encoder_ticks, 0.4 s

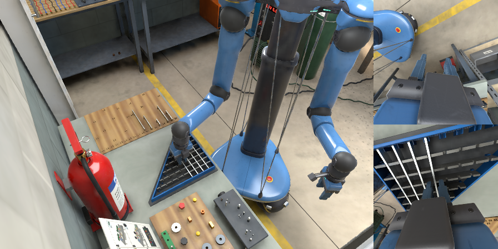R joints 16 4 98 0 -102 -66, 445 -321 42, 1 0 -100, 77 -64 1, 17. L joints 14 0 109 0 -109 90, 419 301 77, 0 0 -100, 97 24 0, 46. Torso joints 677. Base. Camera 1119 -38 1154, -61 -23 -76, -34 94 -2
2232,2089,3167,2048,892,1295,17,2210,2048,3288,2050,809,3070,46,677,0,0,2048

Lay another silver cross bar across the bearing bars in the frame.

2231,2089,3173,2049,885,1296,13,2210,2048,3288,2050,809,3070,46,677,0,0,2048
